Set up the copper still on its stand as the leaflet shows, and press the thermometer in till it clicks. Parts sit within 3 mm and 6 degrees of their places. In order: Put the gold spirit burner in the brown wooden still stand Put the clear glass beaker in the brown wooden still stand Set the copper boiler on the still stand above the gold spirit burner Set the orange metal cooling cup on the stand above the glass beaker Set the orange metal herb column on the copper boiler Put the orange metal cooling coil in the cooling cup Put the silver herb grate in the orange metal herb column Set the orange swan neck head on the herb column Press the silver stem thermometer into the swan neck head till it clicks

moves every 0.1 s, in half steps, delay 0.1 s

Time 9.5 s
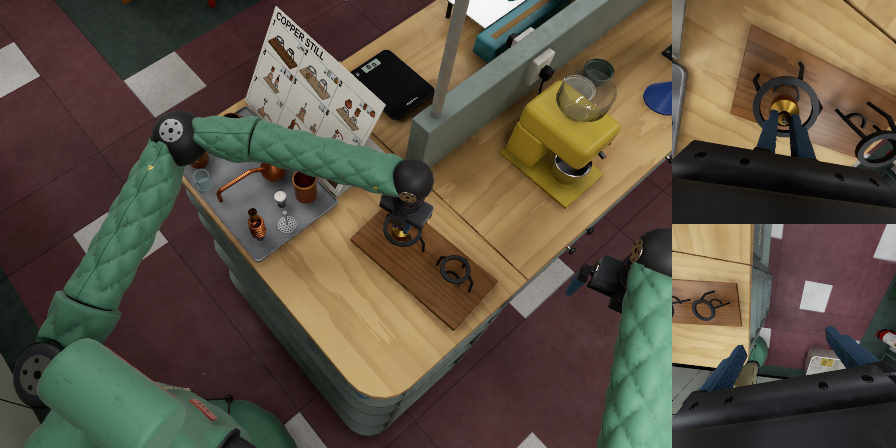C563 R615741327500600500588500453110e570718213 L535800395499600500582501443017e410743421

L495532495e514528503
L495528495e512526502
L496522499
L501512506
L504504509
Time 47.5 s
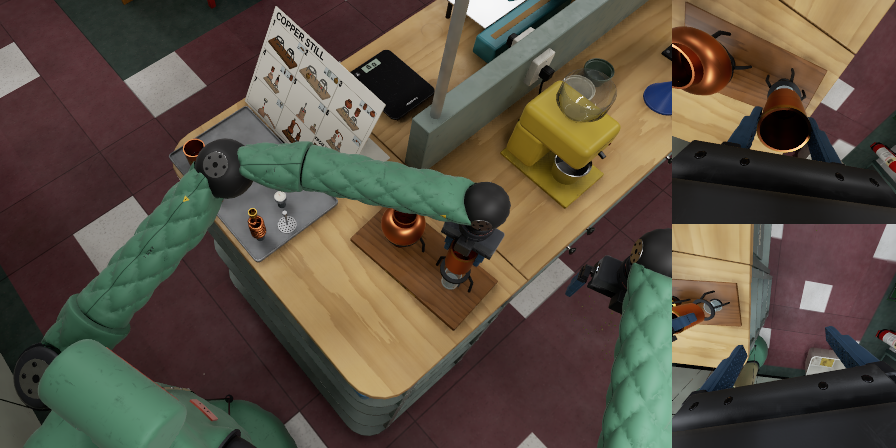C563 R615741327500600500588500453110e570718213 L564777368500600500582500443060e439730394

hold
hold
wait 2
L498496500
L498502500
L496512497
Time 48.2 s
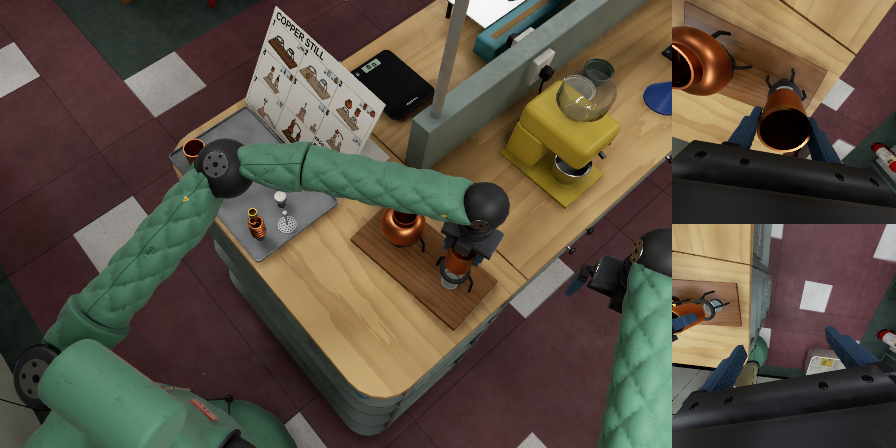C563 R615741327500600500588500453110e570718213 L564777369500600500582500443060e439730394

L495520495
L494522497
L496520499500496500500
L496516499500490500500
L496512497500480500500
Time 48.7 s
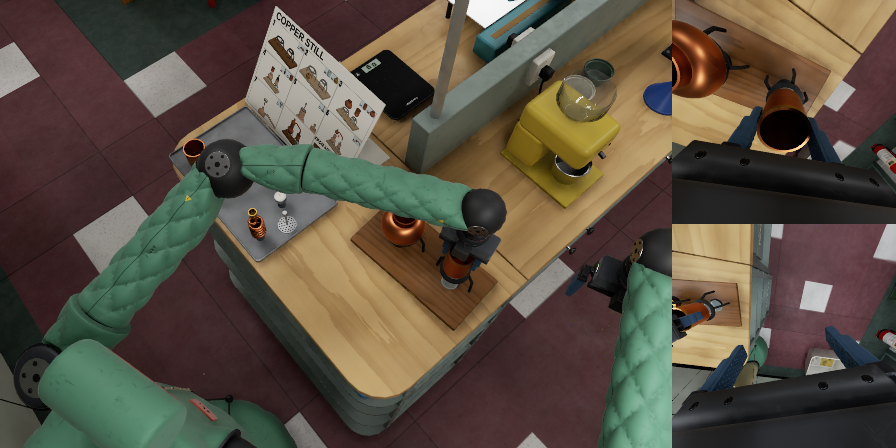C563 R615741327500600500588500453110e570718213 L564783368500600500583500444060e439733396

L496508497500470500500
L496506497500464500500
L496504497500464500500
L496502499500472500500
hold
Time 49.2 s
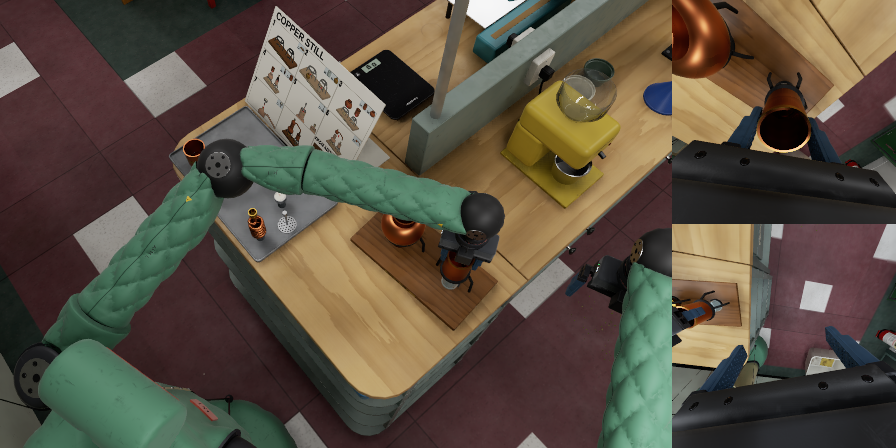C563 R615741327500600500588500453110e570718213 L564786368500600500595500469060e439732396

L496500497500496500500
hold
hold
L496500497500500500514
L496500497500500500512
hold
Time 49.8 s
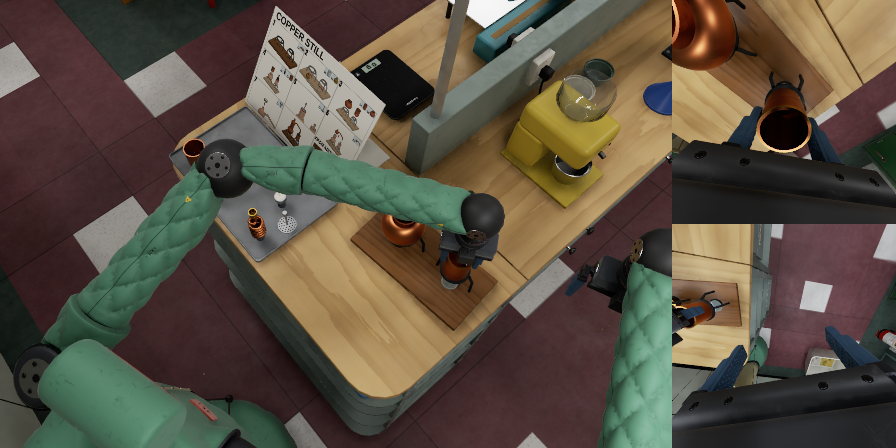C563 R615741327500600500588500453110e570718213 L564786368500600500597500475060e439732395

hold
hold
hold
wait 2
L496478499
L496456499
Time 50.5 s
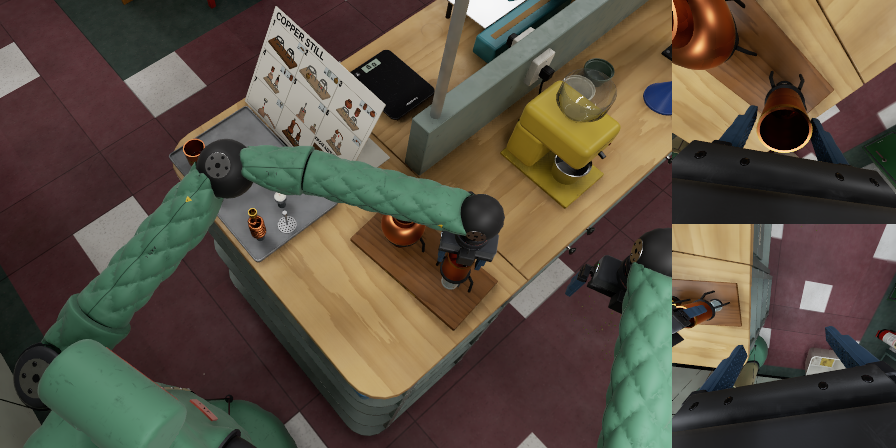C563 R615741327500600500588500453110e570718213 L564787368500600500597500475072e439732395

L496430501e513482476
L489414506e507474475
L466416516e487472494
L442436528
L422464538
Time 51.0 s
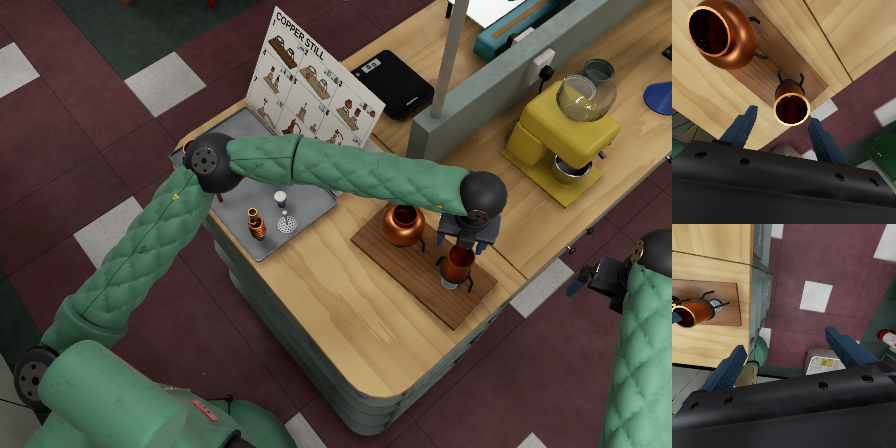C563 R615741327500600500588500453110e570718213 L559768371500600501597500475072e435723393

L408488544
L406502548
L408508548e432506550
L408510548e428506548
L408508548e428510548
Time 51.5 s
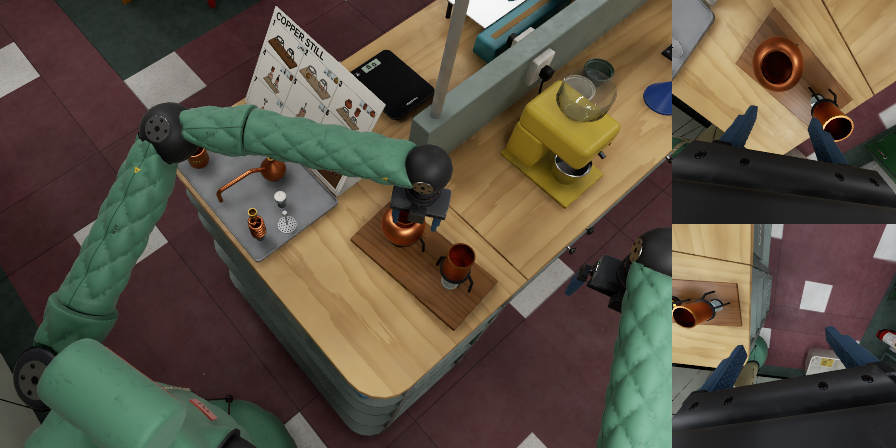C563 R615741327500600500588500453110e570718213 L535767383500600501597500475072e413720408

L407510550e428516546
L405512551498498502500e425516541
L403512553
L403510553
L405510549
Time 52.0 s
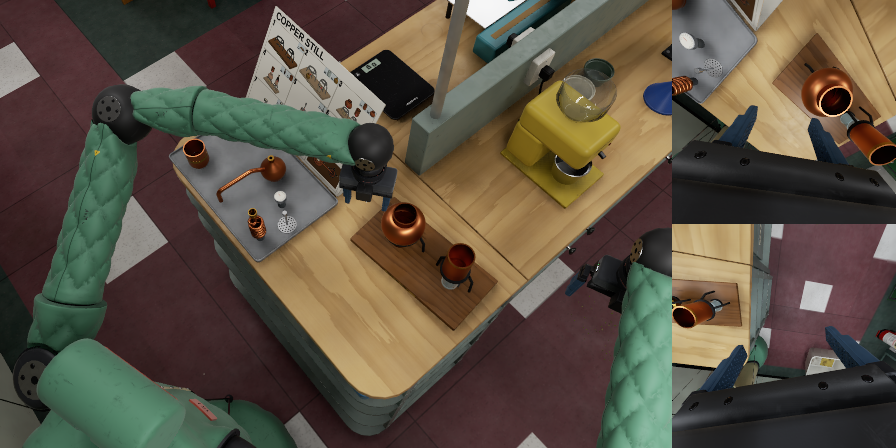C563 R615741327500600500588500453110e570718213 L510770398500600500597500476072e388721421

L408510548e422516526
L407510550e421516522
L405510553e419522521
L403514553e415528521
L403514551e415528517
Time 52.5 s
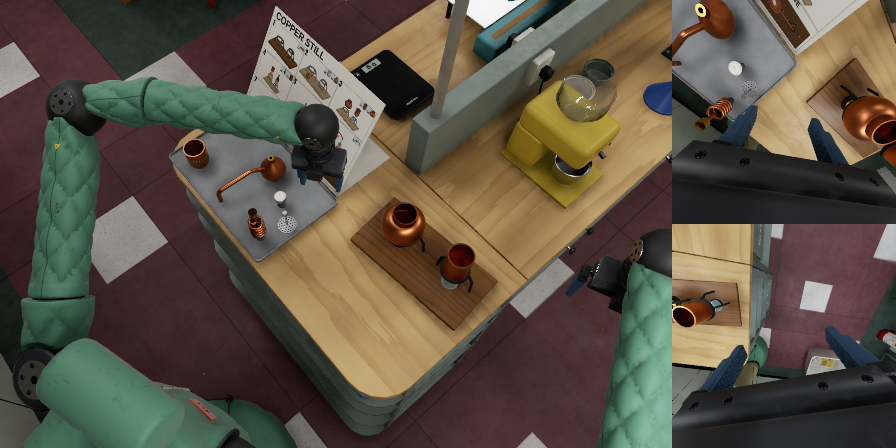C563 R615741327500600500588500453110e570718213 L485774412500600500597500476072e361726428

L403514553e416528513
L405512551502498500500e419526507
L405512553e418530505
L403512553e418534503
L403512549e421532499
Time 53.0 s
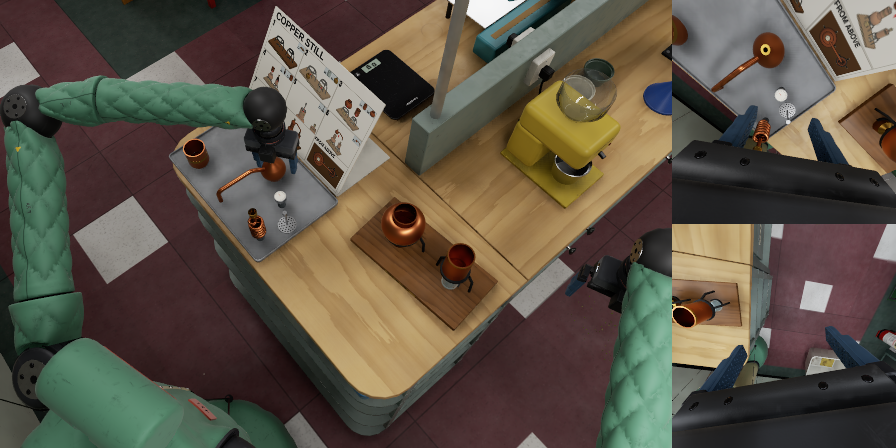C563 R615741327500600500588500453110e570718213 L459779427500600500597500477072e334732431

L403512549e421532496
L405512549e426532492
L410512548e430532491
L410512548e431530487
L406512548e432532485
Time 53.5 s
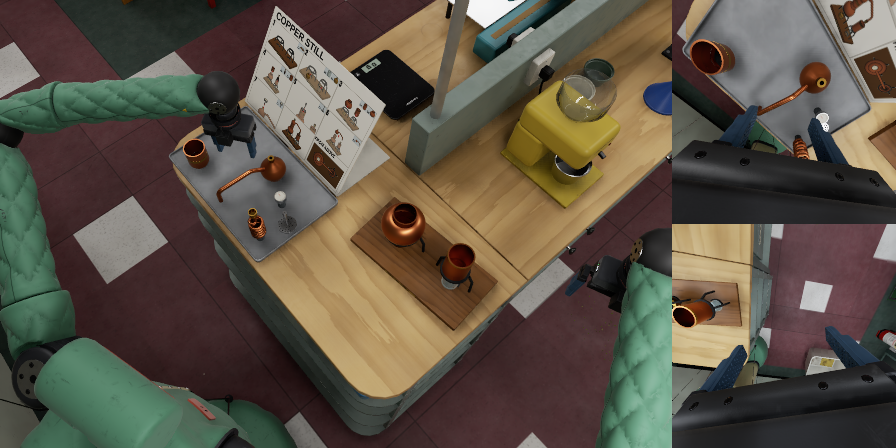C563 R615741327500600500588500453110e570718213 L433783441500600500597500476072e310741428

L401514549500498502500e430536483
L401514551e435532480
L407514554e439530478
L415514551500500500500
L440528536
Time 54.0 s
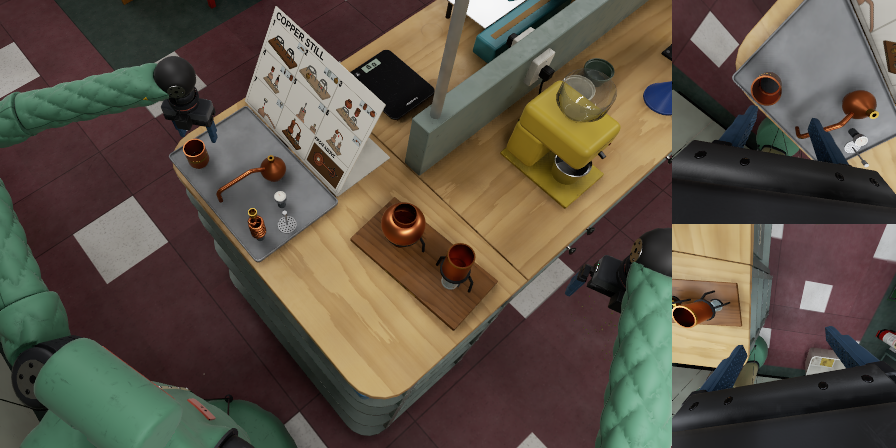C563 R615741327500600500588500453110e570719213 L408787455500600500597500477072e288750422

L463542522
L484548507
L494542499
L499526496
L499510496
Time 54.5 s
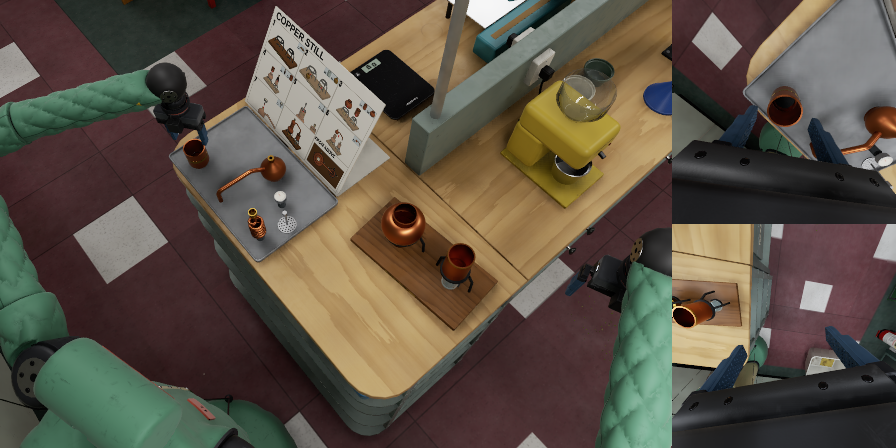C563 R615741327500600500588500453110e570718213 L401798459500600500597500477072e282757420

hold
L498498498
hold
hold
L499514496e509502506
L501532494e507504505
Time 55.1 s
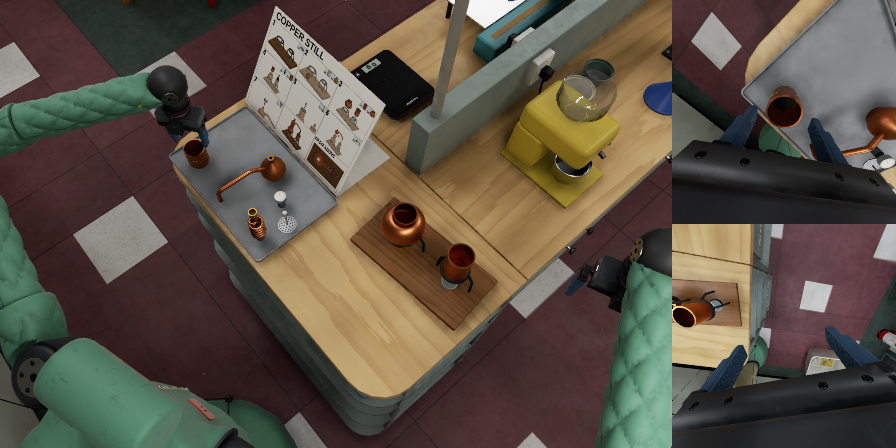C563 R615741327500600500588500453110e570718213 L401799459500600500597500477072e281757420

L501538496
L498536498
L496532497
L496528499
L498516500
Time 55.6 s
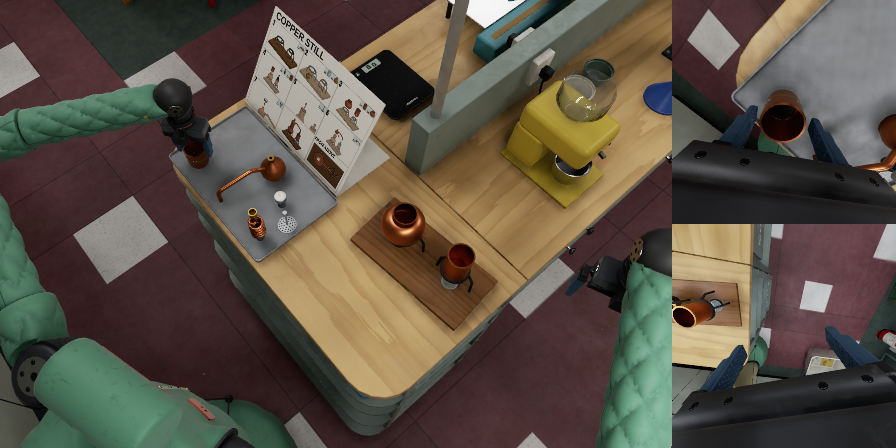C563 R615741327500600500588500453110e570718213 L402810458500600500597500477072e281760420

hold
hold
hold
L496498499500500500473
hold
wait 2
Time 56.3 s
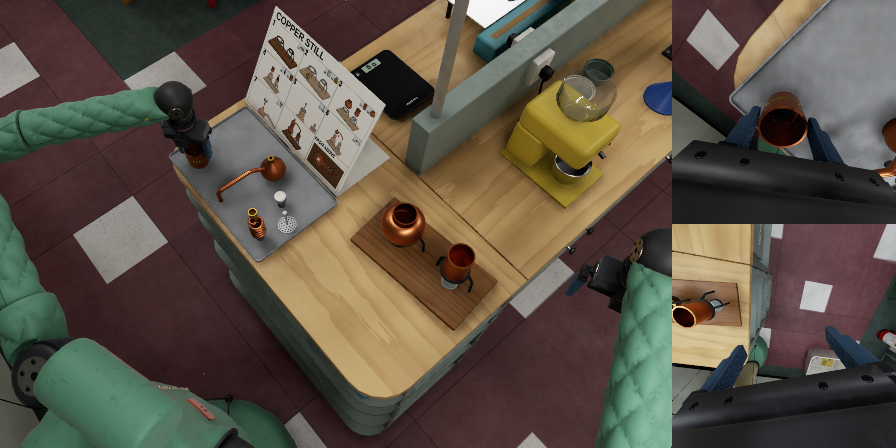C563 R615741327500600500588500453110e570719213 L402811458499600500597500477057e281761420

hold
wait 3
L498478500
L498460500
L498454500
L496462499e508484501
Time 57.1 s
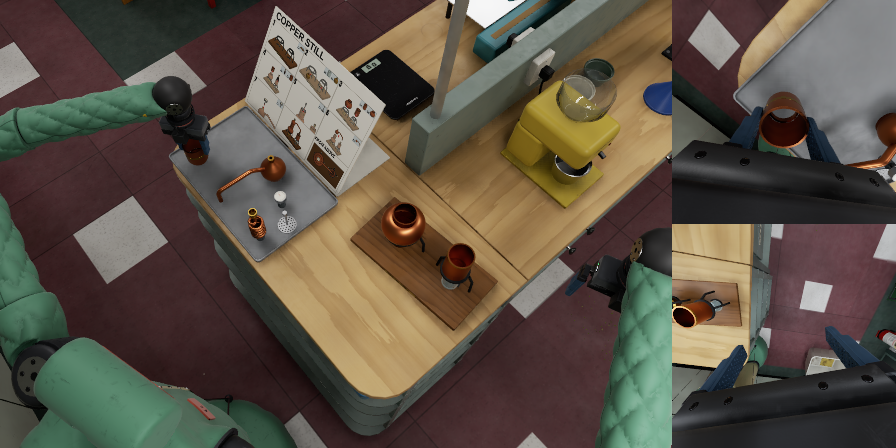C563 R615741327500600500588500453110e570718213 L402806458500600500597500477057e281760420

L496476499
hold
hold
hold
hold
L500478498
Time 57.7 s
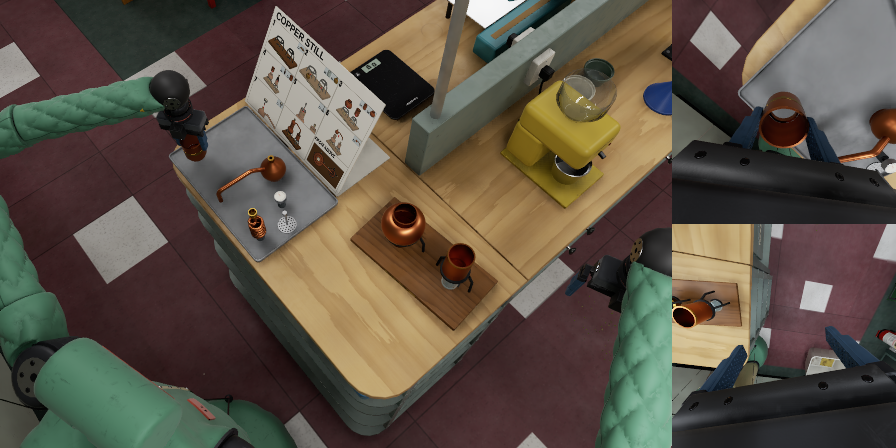C563 R615741327500600500588500453110e570719213 L401802459499600500597500477057e281758420

L507458495
L525444488500502500500
L547440478500504500500
L571448467500508500500e568462527
L586460455500510500500e576460528
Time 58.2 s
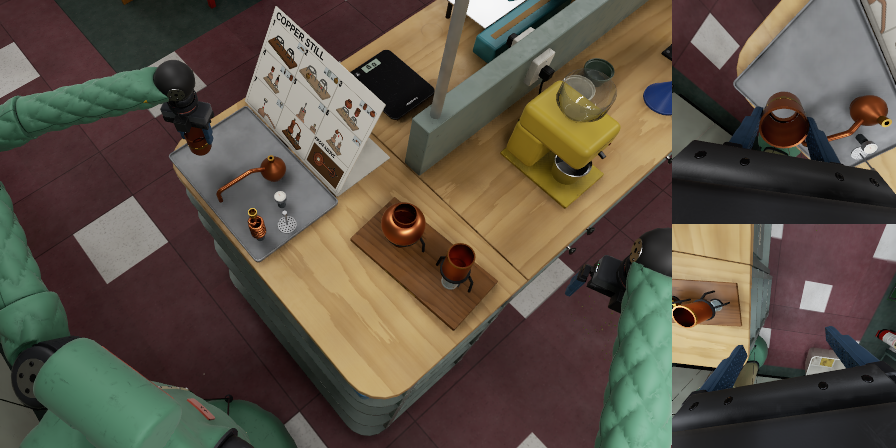C563 R615741327500600500588500453110e570718213 L410790455499600500597500475057e287753422

L588462453500508498500e582464528
L588464455500508498500e585468526
L590462456500510500500e591468525
L594462454500510500500e598466522
L594464454500510498500e598468518
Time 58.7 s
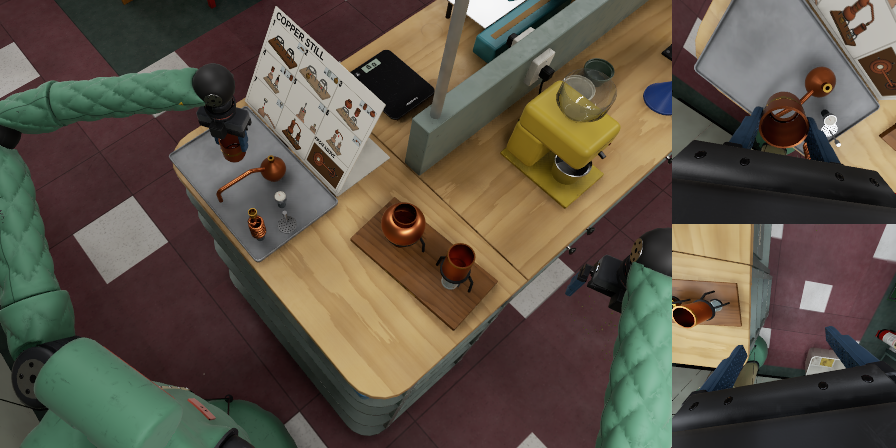C563 R615741327500600500588500453110e570718213 L435781443499600500594501466057e308742428

L589466458500510498500e595472514
L590468456500510500500e597474512
L590472456500508500500e602476509
L592470454500508498500e603476505
L592466452500510498500e606478501
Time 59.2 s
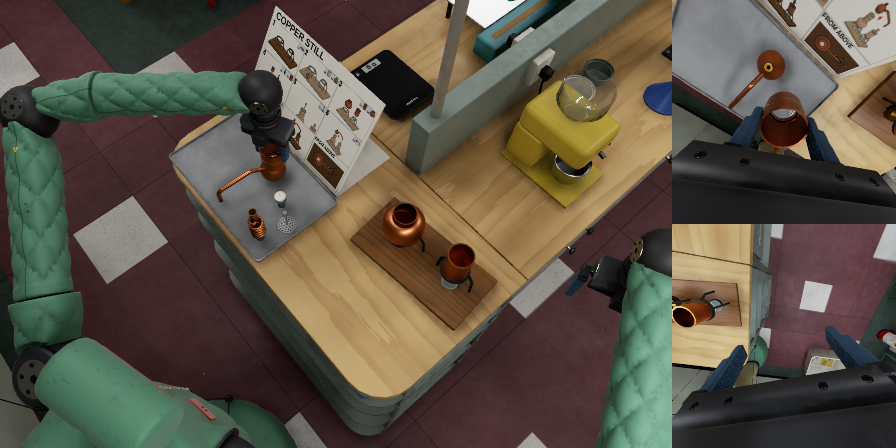C563 R615741327500600500588500453110e570718213 L461773431499600500591501458057e333733431

L592464454500510500500e607478495
L592464456500510500500e607480492
L592462456500510498500e606482487
L590464456500510498500e605482483
L592464456500510498500e610486480
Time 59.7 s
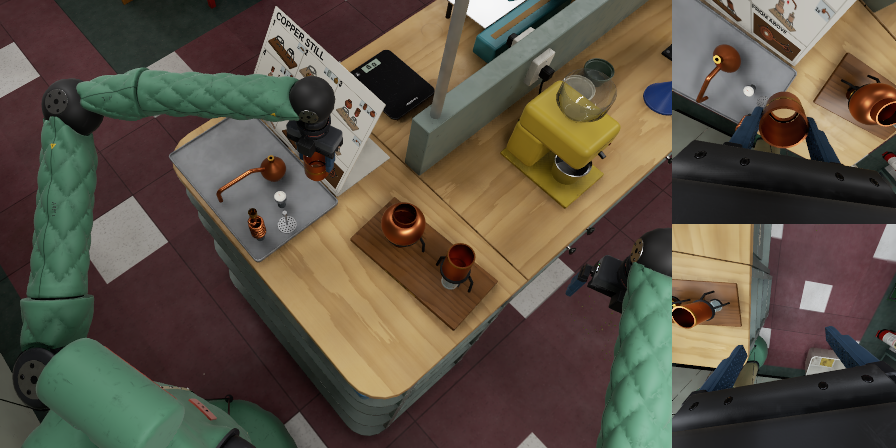C563 R615741327500600500588500453110e570718213 L488764419499600500586501450057e359725428

L594464456500508498500e610488476
L594466456500508500500e613490470
L591468458500510500500e610492466
L590468456500510498500e609494461
L588466455500510498500e606496457
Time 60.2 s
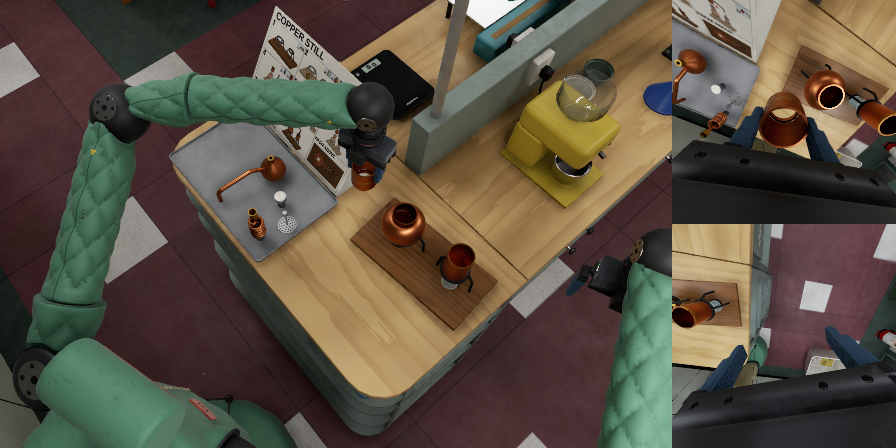C563 R616741327500600500588500453110e570718213 L514755407499600500582501442057e387720420

L583466459500508498500e604498454
L578474464500508498500e600504454
L558504474502506498500e577516470
L538534483502504498500e553528488
L515556495500502500500e532536504
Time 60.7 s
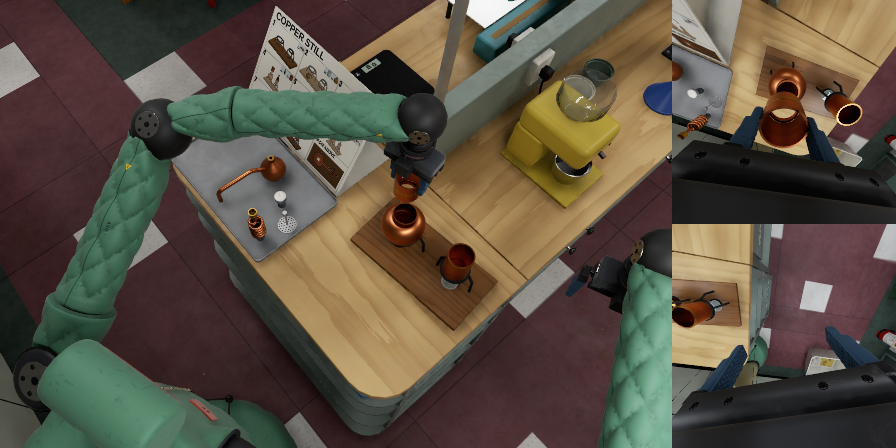C563 R616741327500600500588500453110e570718213 L535752397500600500577501437057e409719410

L502566500e520540512
L496552499e514532511
L494530497
L494514497
L494504497
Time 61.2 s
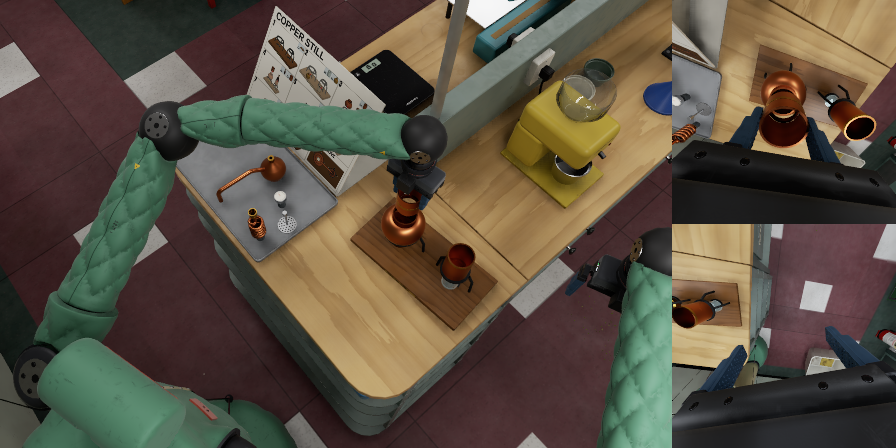C563 R615741327500600500588500453110e570718213 L536766397499600500577501436057e411725413

L496498499
hold
hold
hold
hold
hold
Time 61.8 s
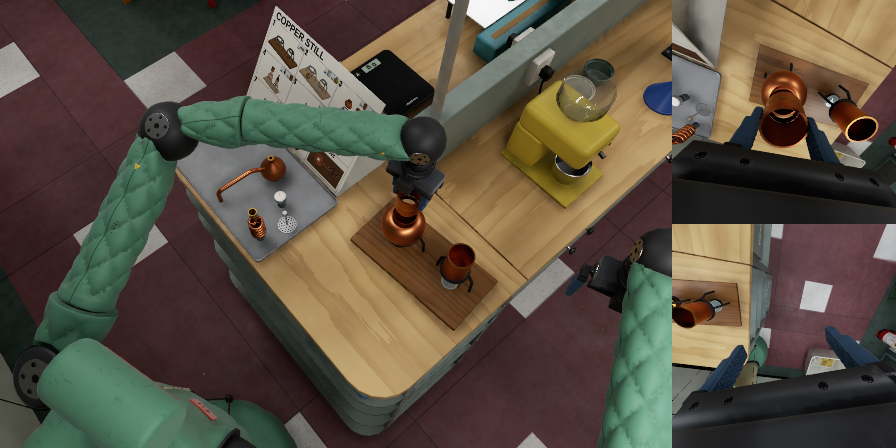C563 R615741327500600500588500453110e570718213 L536766397499600500577501436057e411725413

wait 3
L495502495505500495500
L493510493510500492500
L493516493510500490500
L493518493510500490500
L494516497507500493500
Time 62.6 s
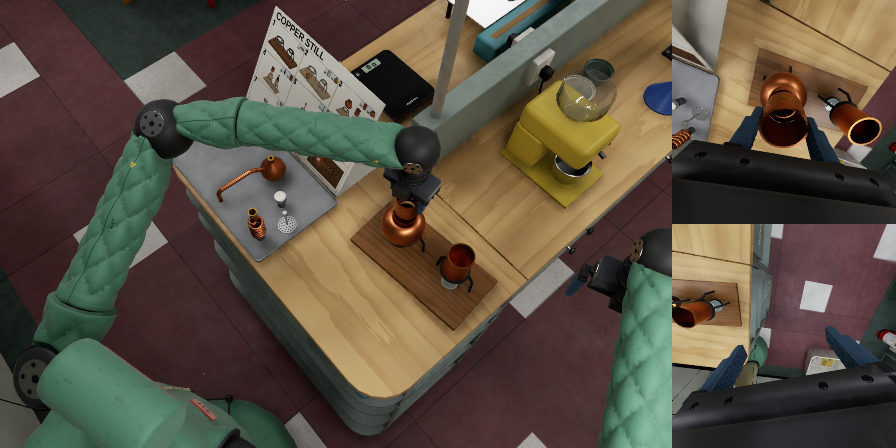C563 R615741327500600500588500453110e570718213 L536769396504600506577500436057e408724414

L494510499
L494506499502500498500
L494504497
L494500497498500502500
L496500499493500505500
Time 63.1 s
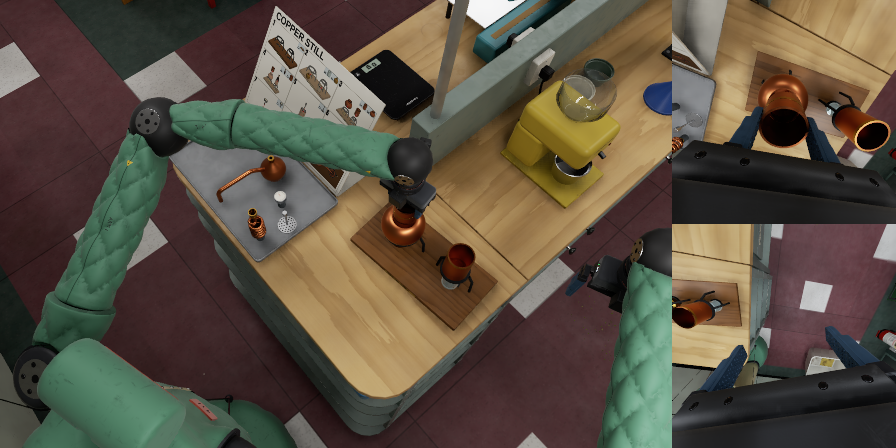C563 R615741327500600500588500453110e570718213 L535773396508599510577500436057e406725415

L500504502488500510500
L501508504485500514500
L499508504490500508500
L498504502
L496500499500500500500
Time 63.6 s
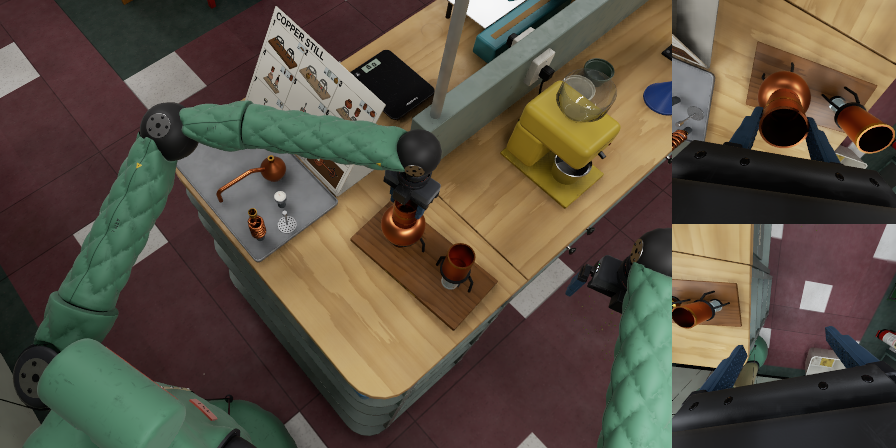C563 R616741327500600500588500453110e570718213 L535775396500600500577500436057e410729416

hold
hold
hold
L498500500500500500515
L498500500500500500511
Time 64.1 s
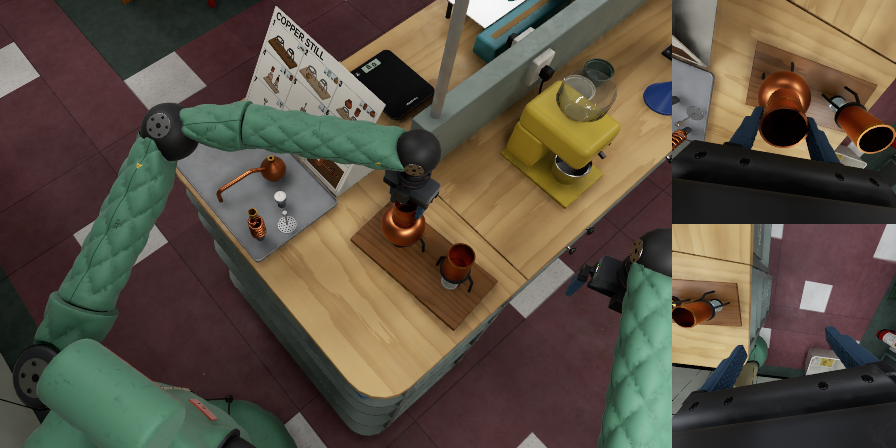C563 R615741327500600500588500453110e570718213 L535775396500600500577500436057e410729416

hold
hold
hold
hold
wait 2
L498478498
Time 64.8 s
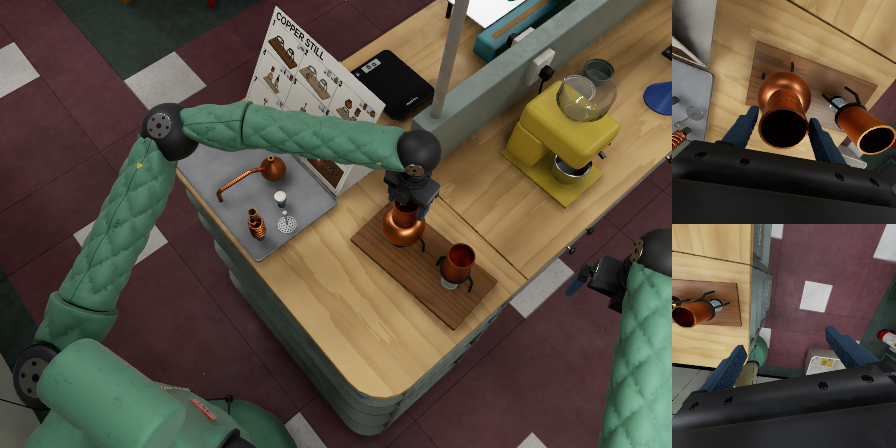C563 R615741327500600500588500453110e570718213 L535776396500600500577500436068e410730416

L500458498e522486482
L496434497
L486418497
L463422501
L438440507500502500493
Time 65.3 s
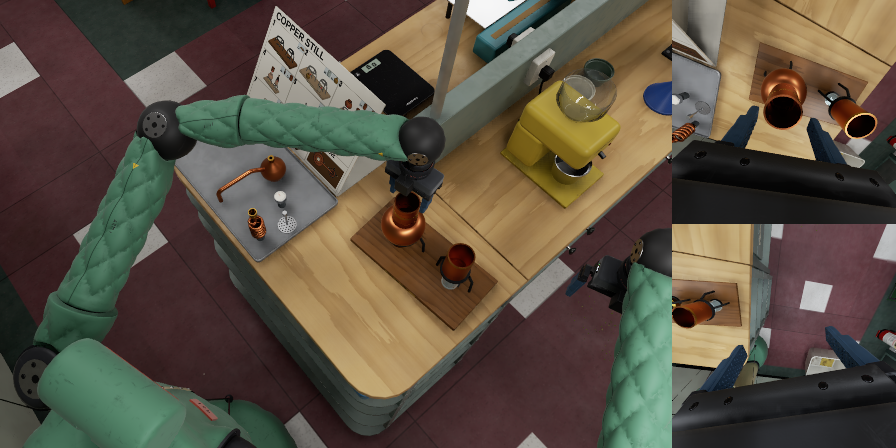C563 R615741327500600500588500453110e570718213 L535763396500600500577500436068e409724413

L414468504e441488522
L398494501500502500489e425496531
L394508501e420508534
L394514501500502500495e420514534
L394518501e419516532
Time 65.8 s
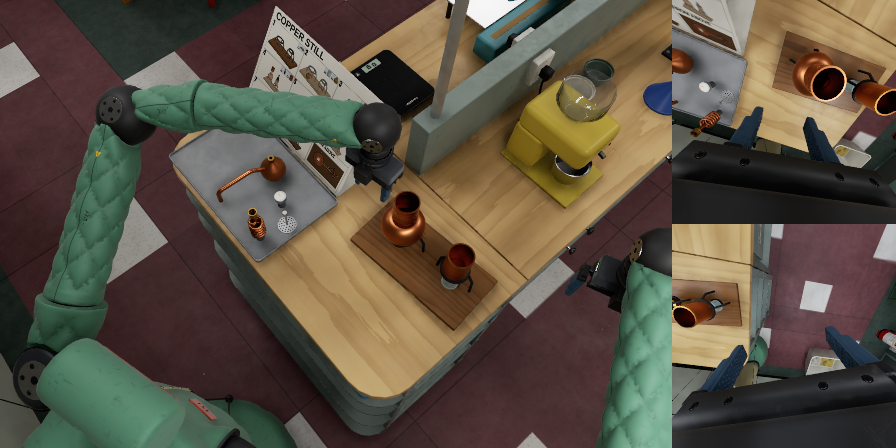C563 R615741327500600500588500453110e570718213 L512757397500600500576500435057e388719420

L392520500500502502496e415518529
L396518503e420520524
L397518505500502502496e419520521
L393518507e413524520
L393520507498502502496e411528518
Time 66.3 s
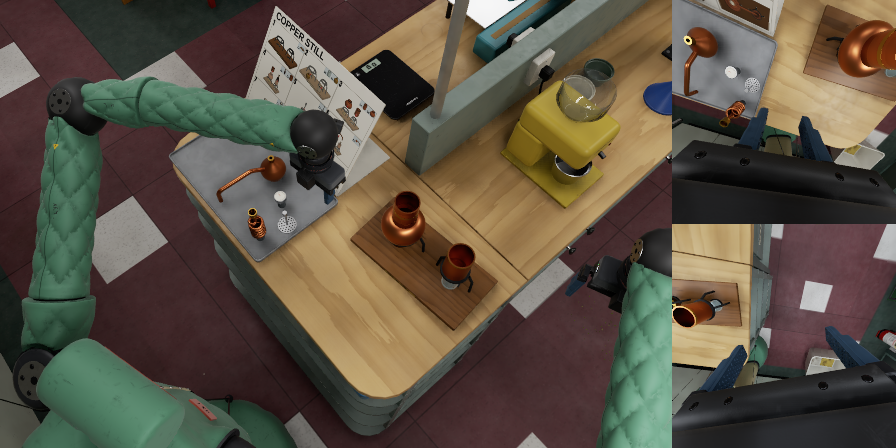C563 R615741327500600500588500453110e570718213 L484762398500600501575500434044e361722427

L395520505e412526512
L400520504500502500495e415528509
L400520502e415532507
L406520503500502502500e422530504
L430532503e444530504
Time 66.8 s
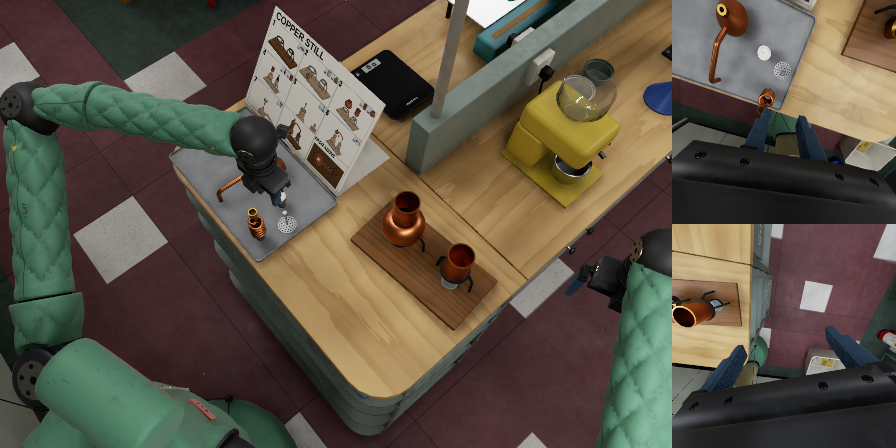C563 R615741327500600500588500453110e570718213 L456768400501600501574500432035e334729429

L457546500e470530507
L482548499
L494536499
L498520498
L498508498
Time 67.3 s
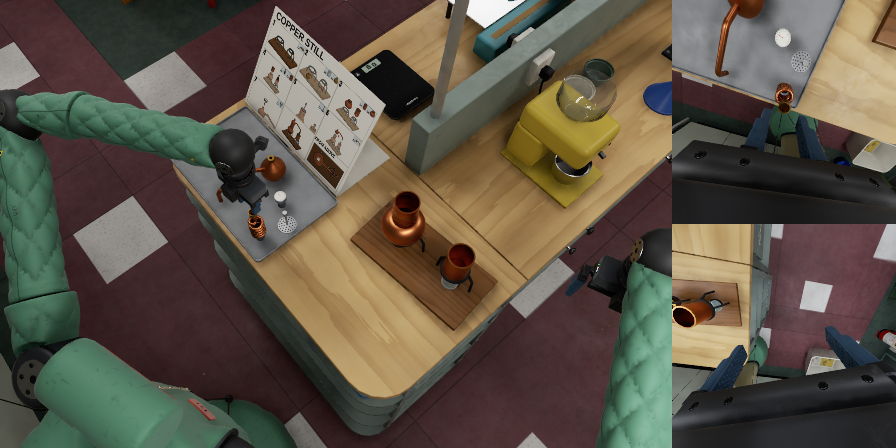C563 R615741327500600500588500453110e570718213 L446779400499600500573500432035e324735430

hold
hold
hold
hold
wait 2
L498498500
